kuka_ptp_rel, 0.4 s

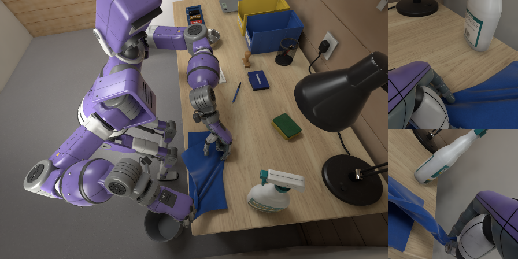R joints -46 40 99 134 -111 62 -171, 256 -558 83, 10 -36 -93, 93 -28 21, 0, tips 15 41 123, 17 55 125, 7 45 63, -10 43 56. L joints 128 -19 -93 80 73 -57 99, 370 -352 23, -38 -41 -83, -91 35 24, 28, tips 15 -17 124, 15 -76 125, 7 -43 75, -10 -40 66. Torso joints 331. Camera 329 -630 672, -3 53 -85, 99 -10 -10

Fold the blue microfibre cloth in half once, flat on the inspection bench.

R: PTP_REL {A1 0.25, A2 3.17, A3 -2.80, A4 5.45, A5 -6.58, A6 2.39, A7 9.33}
L: PTP_REL {A1 0.41, A2 0.01, A3 0.59, A4 -0.04, A5 0.43, A6 -0.45, A7 -0.25}
L: GRIP(35.6)
